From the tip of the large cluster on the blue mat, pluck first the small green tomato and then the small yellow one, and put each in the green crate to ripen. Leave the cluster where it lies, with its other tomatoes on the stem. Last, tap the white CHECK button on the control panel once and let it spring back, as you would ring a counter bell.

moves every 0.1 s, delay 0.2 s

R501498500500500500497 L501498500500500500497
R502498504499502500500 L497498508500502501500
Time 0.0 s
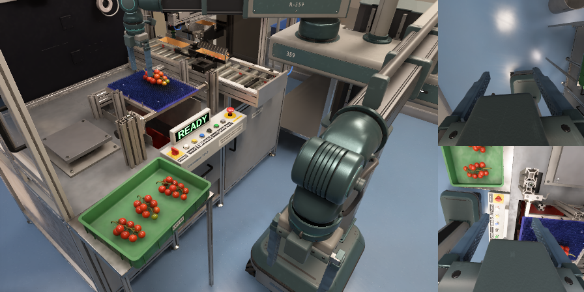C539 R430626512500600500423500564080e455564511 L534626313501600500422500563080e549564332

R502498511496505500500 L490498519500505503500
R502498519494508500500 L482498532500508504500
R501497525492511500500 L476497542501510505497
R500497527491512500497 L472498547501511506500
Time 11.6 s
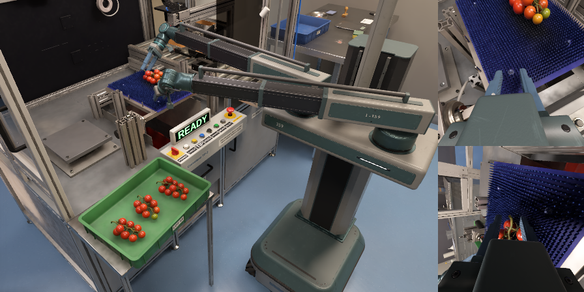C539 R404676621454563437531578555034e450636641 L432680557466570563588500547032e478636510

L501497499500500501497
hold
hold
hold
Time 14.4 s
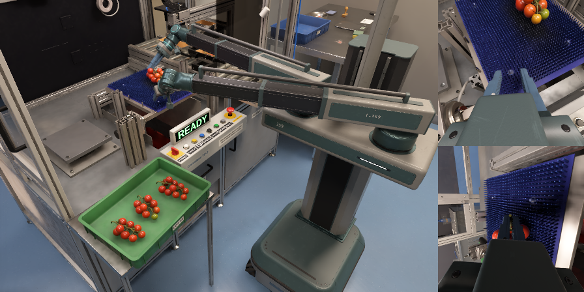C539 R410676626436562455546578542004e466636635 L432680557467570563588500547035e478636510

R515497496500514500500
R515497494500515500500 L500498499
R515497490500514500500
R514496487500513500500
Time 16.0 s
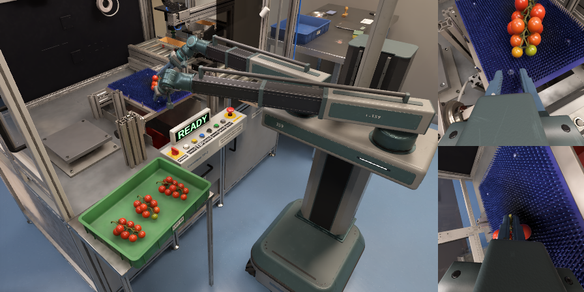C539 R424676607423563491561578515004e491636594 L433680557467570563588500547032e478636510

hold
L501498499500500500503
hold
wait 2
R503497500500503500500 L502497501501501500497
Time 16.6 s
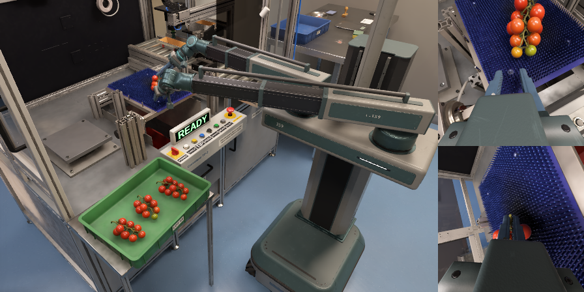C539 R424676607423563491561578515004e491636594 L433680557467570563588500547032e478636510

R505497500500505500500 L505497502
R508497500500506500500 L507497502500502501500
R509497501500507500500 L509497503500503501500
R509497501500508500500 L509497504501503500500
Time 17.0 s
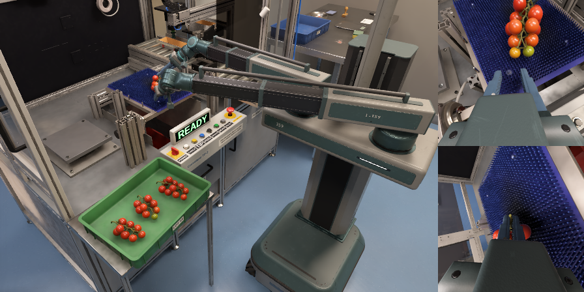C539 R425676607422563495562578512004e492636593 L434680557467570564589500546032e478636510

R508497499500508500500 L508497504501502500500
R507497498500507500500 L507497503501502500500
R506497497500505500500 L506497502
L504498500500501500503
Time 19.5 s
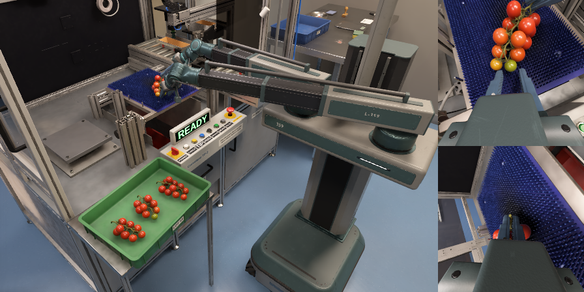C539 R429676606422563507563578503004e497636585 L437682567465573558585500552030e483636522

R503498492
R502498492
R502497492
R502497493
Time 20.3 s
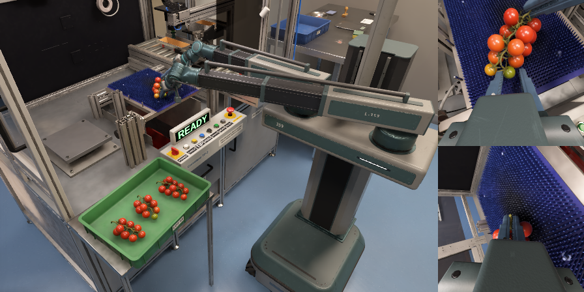C539 R431676601422563507563578503004e499636580 L437682567465573558585500552030e483636522

hold
hold
hold
L501498500501501500497
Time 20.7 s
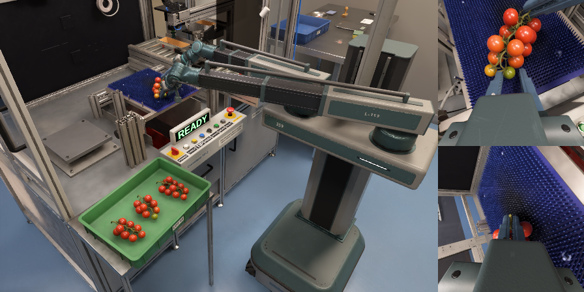C539 R431676601422563507563578503004e499636580 L437682567464573558585501552030e483636522

hold
L501498499500500500497
hold
L501498499500500500497
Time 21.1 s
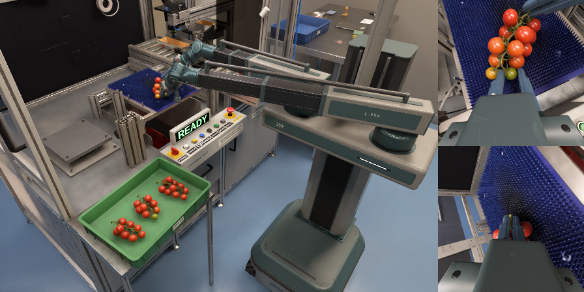C539 R431676601422563507563578503004e499636580 L437682567465573559586500551025e483636522

hold
hold
hold
hold
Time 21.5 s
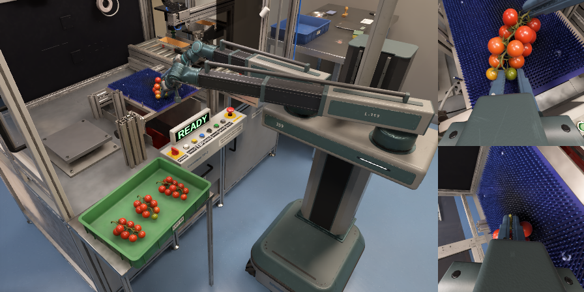C539 R431676601422563506563578503004e499636580 L437682567465573558586500552022e483636522

R501498501 L501497496
R500498504 L501497492
R499497506 L502497489501500500500
R499497507 L502497488
R499497507 L503496487501500501500
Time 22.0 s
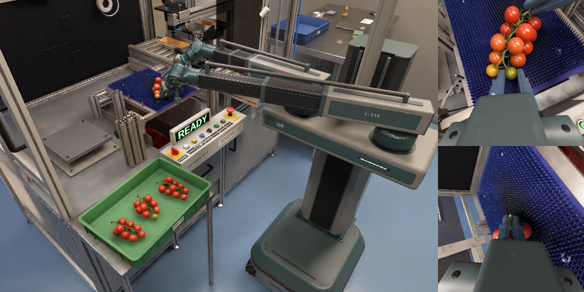C539 R430676602423563506563577503004e499636581 L438682565465573559586500551022e483636521

R499497508 L503495486501500502500
R499497509 L502494486502499502500
R499497506 L502493489503499501497
R500497503 L502495493502500501500
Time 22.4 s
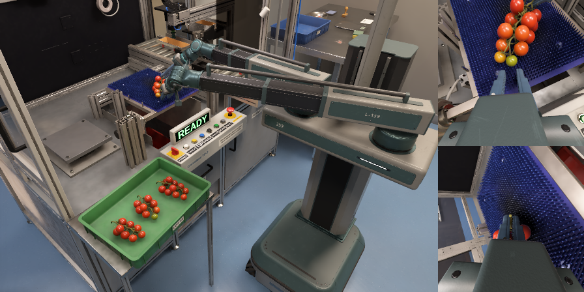C539 R430676605423563506563577503004e498636583 L438681561464572560586500551020e485636515

L501497497
hold
hold
L501498500500500500497
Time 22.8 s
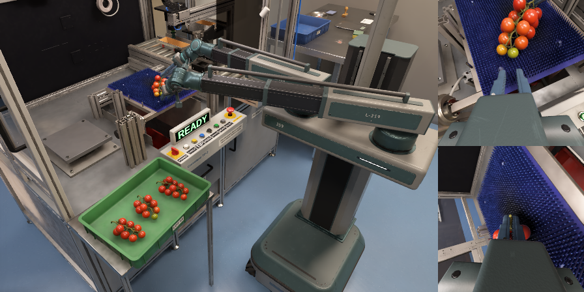C539 R429676607422563506563578503004e497636585 L439680558463570561586500552017e486636512

hold
L501498500500500500497
hold
L501498499500500500497
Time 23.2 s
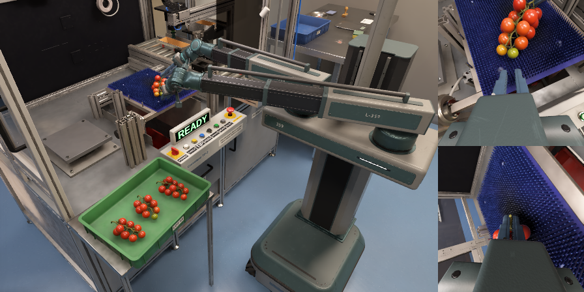C539 R429676607422563507563578503004e497636585 L439680558463570561586500552011e486636512

hold
L501497499500500500497
L501497500500500500524
hold
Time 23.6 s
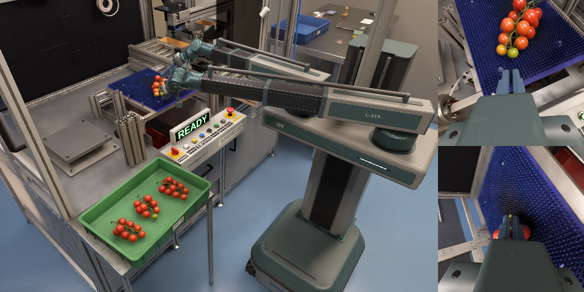C539 R429676607422563507563578503004e497636585 L439680558463570561586500552000e486636512

L500498499500500500500
hold
hold
hold
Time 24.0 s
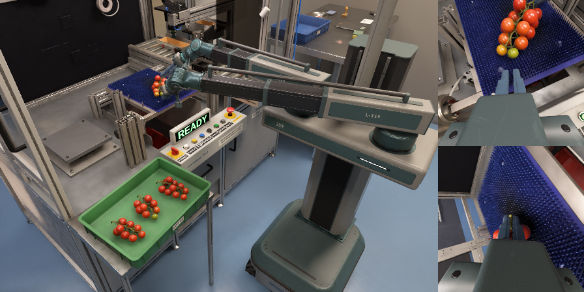C539 R429676607422563507563578503004e497636585 L439680558463570561586500552015e486636512

hold
L501498500
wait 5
L502497499
hold
hold
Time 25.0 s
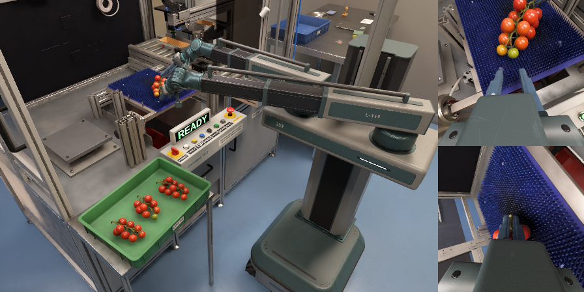C539 R429676607422563507563578503004e497636585 L439680558463570561586500552030e486636512

hold
L499499505
L497500510499500499500
L496501512498501499500
L497501512
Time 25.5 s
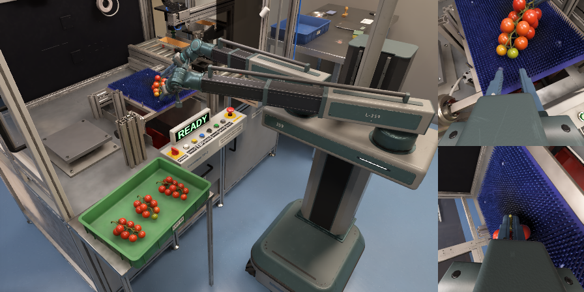C539 R429676607422563507563578503004e497636585 L439680559463570561586500552030e486636512

L498500511499500499500
L498500510499500499500
R501497498 L498500507
R502497496 L499500504498500500500
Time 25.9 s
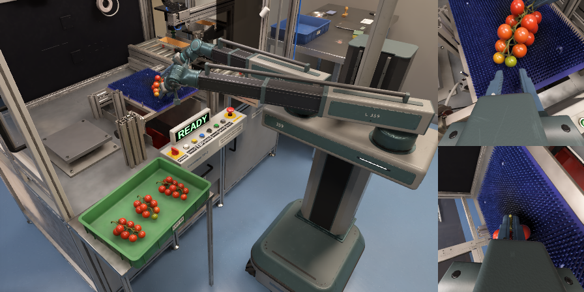C539 R429676607422563506563578503004e497636585 L437681564464571560586500551030e483636518

R502497493 L500500502
R503497491
R504498489
R504498489
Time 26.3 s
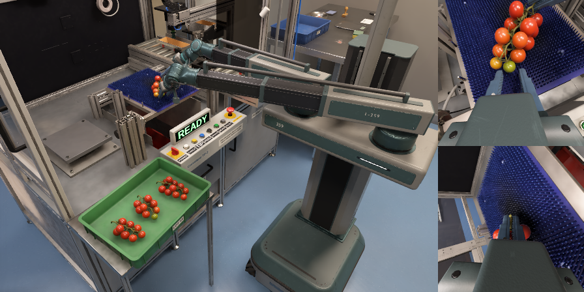C539 R430676605422563507563578503004e498636584 L436682566465573559586500551030e482636521

R503497490
R502497492
R502498495
hold
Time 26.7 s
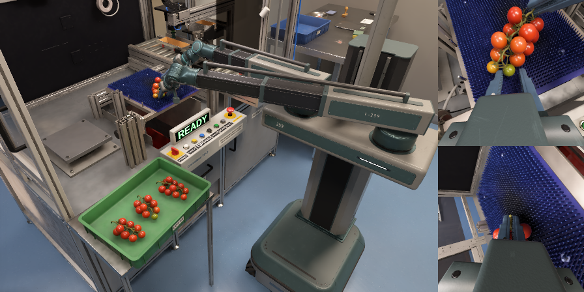C539 R431676601422563507563578503004e499636580 L436682566465573558586501551030e482636521

hold
hold
R502497497
R504497495
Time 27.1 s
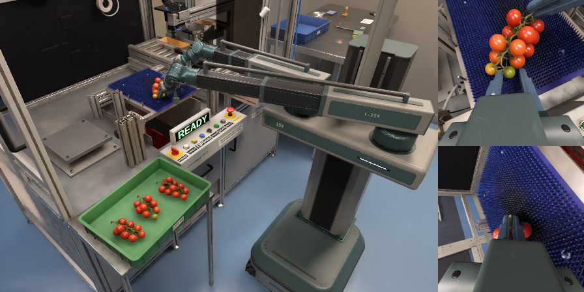C539 R431676600423563507563577503004e499636579 L436682566465573558586501551030e482636521

R504497494
R503498495
hold
hold
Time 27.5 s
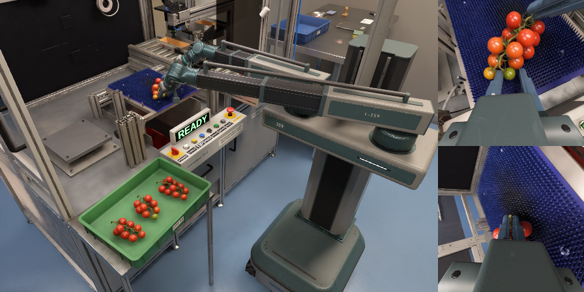C539 R432676599422563507563578503004e500636578 L436682566465573558586500551030e482636521

hold
L499498501
L499499502500500499496
hold
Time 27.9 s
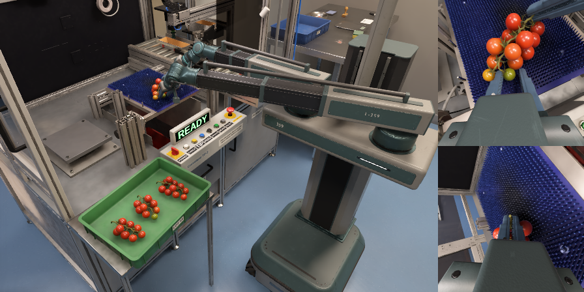C539 R432676598423563507563577503004e500636577 L436682566465573559586500551030e482636521

hold
hold
L500498500500500501496
hold
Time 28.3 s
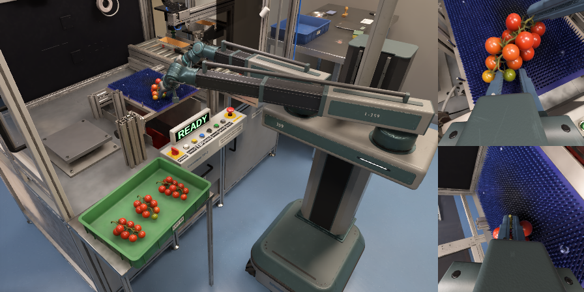C539 R432676598423563507563577503004e500636577 L436682567466574558586500551030e481636522

L501498500500500500496
hold
hold
L500497500501500500496
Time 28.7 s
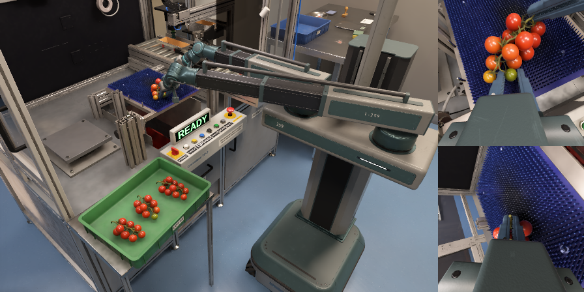C539 R432676598423563507563577503004e500636577 L436683567465574558586500551022e481636522

hold
hold
hold
hold
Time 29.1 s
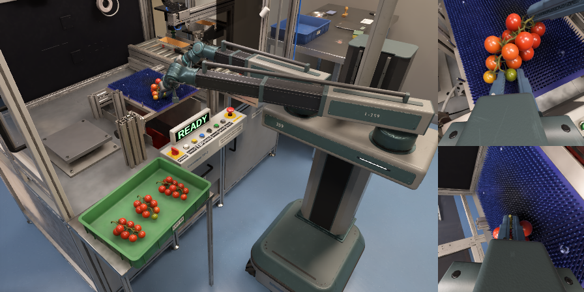C539 R432676598423563507563577503004e500636577 L435682567466574559586500551021e481636522

R500497502 L501498497
R500497504 L502498494
R499497506 L502498491
R499498508 L502498490
R498498508 L502497490
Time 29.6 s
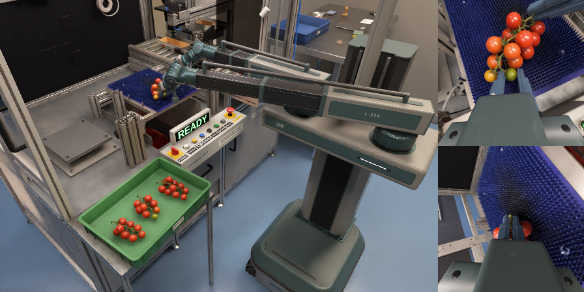C539 R432676599422563506563578503004e500636578 L436682566466573559586500551022e481636521

R498497508 L502497489500499501500
R498497508 L502496489501499501500
R498497508 L502496489
R498497508 L502494489502500501500
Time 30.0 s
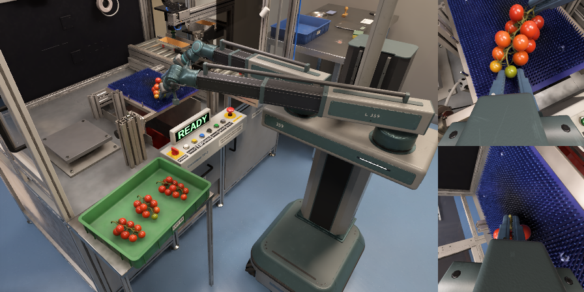C539 R431676602423563506563577503004e499636581 L436682563465573559586500551022e482636518

R499497505 L502493493503500502500
R500497503 L501494496
hold
hold
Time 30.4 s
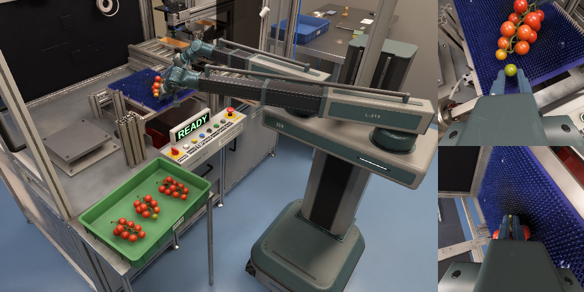C539 R430676605423563506563577503004e498636584 L437680559464570561586500551021e484636513

L501498500
hold
hold
R496497498500496500500 L505495495502498501500
R492497498500491500500 L509492489503495502500
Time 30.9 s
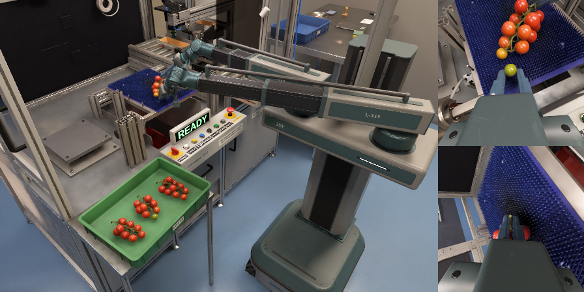C539 R430676605423563507563577503004e497636584 L437680559463570561586500551021e484636513

R489497498499487500500 L513489482504492503500
R486497497499485500500 L515489478505490503500
R485497495500484500500 L518494473502488501500
R485497493500484500500 L520500471499488499500
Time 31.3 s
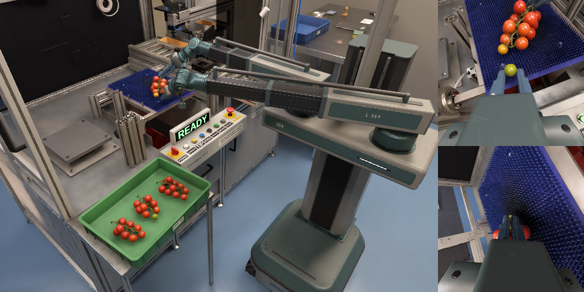C539 R426676605422563495562578512004e494636589 L441678554456566561581500559021e491636509

R486497493500483500500 L521504470497489498500
R487497493500484500500 L521507470496490497500
R489497494499487500500 L519508469496491496500
R492497495500490500530 L517509468496492495500
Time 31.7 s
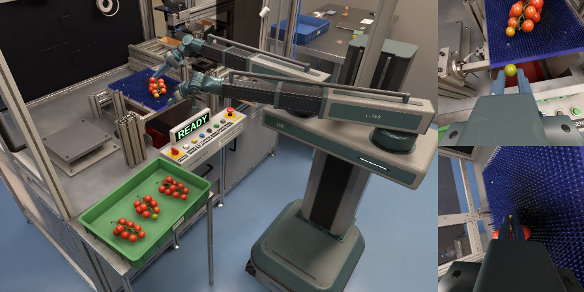C539 R420676603425563478558578525004e485636598 L448678543448567553571500570021e505636502

R496498497500494500500 L512510466495494494500
L508510464495496494500
L504510463495497494500
L502510464495498494500
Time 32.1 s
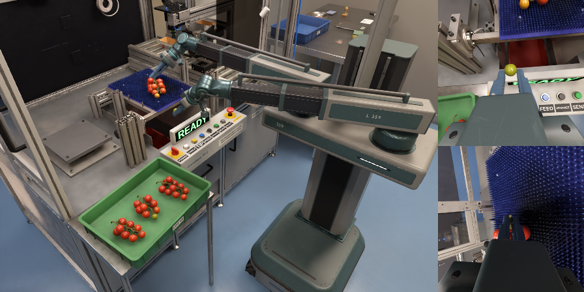C539 R416676601430563467553577534004e479636603 L456683527448575541562500579021e513636496

R498499502505503501500 L501510464495499494500
R496501504510506502500 L501509464495500494500
R495501505513509502500 L501509463495500493500
R495499507515510502500 L501508463495499493500
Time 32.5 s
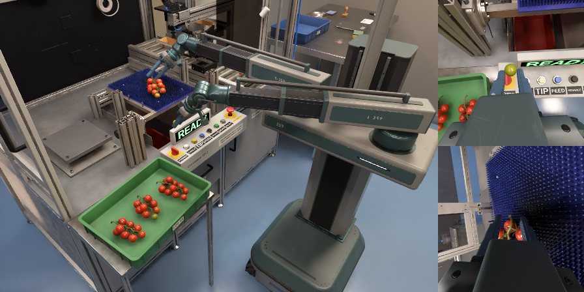C539 R415676601428563472553577536034e479636602 L457688512454582535560500580021e511636486

R496497508516510503500 L501507465495499494500
R498495508516510503500 L501507464495500494500
R499493507516511502500 L501507463495500493500
R500491506517511502500 L501506463495499493500
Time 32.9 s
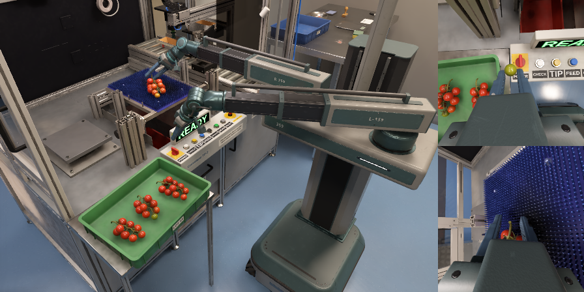C539 R413677605423564497557570544034e480636592 L457692496462588528559500580021e506636476

R501488505517511502500 L501505464495499494500
R502487504516511501500 L502505463495500494500
R503486501516511501500 L502505463495500493500
R504485499516511500500 L502504463494500493500
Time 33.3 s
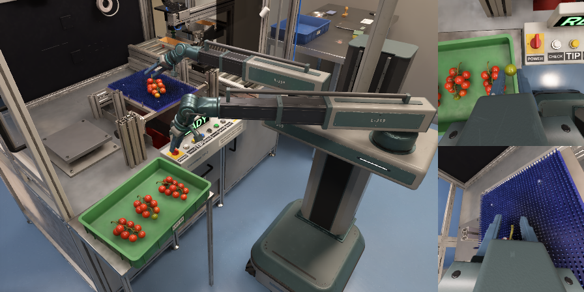C539 R412674607423559525562560551034e482636579 L457695480471593522559499581021e501636467

R505483497516511500500 L502503462494499494500
R506481494516510500500 L502503463495499494500
R509479488517510499500 L502503463495500494500
R510478481517509498500 L502502463495500494500
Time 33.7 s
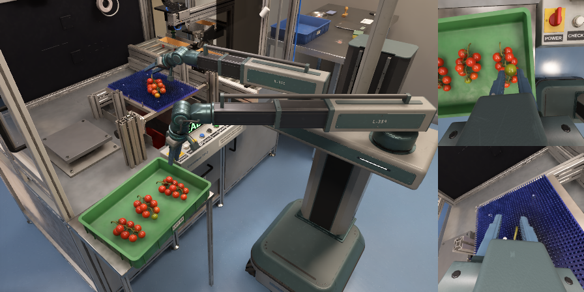C539 R414668606429551549571547553034e481636565 L458697464480597514558500581021e496636457

R511481467515503497500 L503501463495499493500
R511486454513497496500 L503501463495500493500
R511492448509493495500 L503500463495500494500
R510496446507491495500 L503499464495499494500
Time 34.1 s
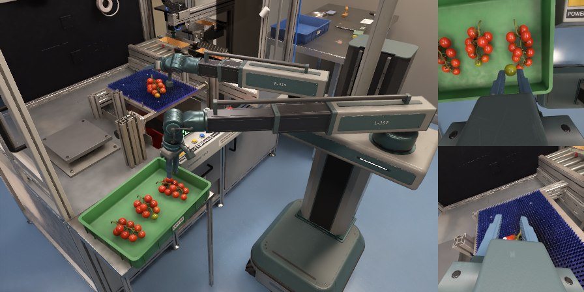C539 R418661595435539565576532557034e482636547 L459699448490599507558500582021e491636446

R510499445506490494500 L503499469496499495500
R511501445505490494500 L502499477497500496500
R514504446503493494500 L501499487
R519507450501497494500 L501498496499500499500
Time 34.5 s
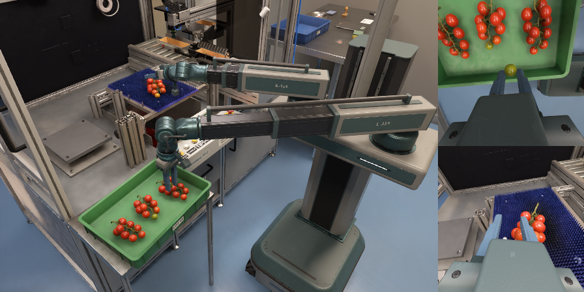C539 R421660574431538561571521568034e490636530 L460699435498600502557500582021e486636437

R527512455498502493500
R534516459496508491500
R538518461494511491500
R540519462493512491500
